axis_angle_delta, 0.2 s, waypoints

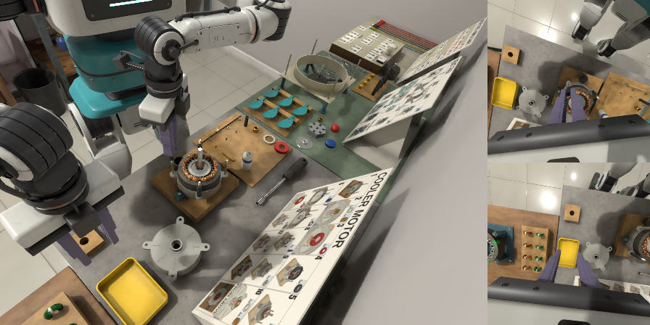R 551 -281 170, 0 0 -100, -20 98 0, 40. L 407 -63 159, 0 0 -100, -63 77 0, 11. Base. Camera 815 -254 654, -43 48 -76, 62 77 13

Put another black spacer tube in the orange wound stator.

left position: 0.0 0.0 -0.6; rotation: -0.21 -0.97 -0.13 0.1; gripper: 0.7
base: 0.0 0.0 0.0
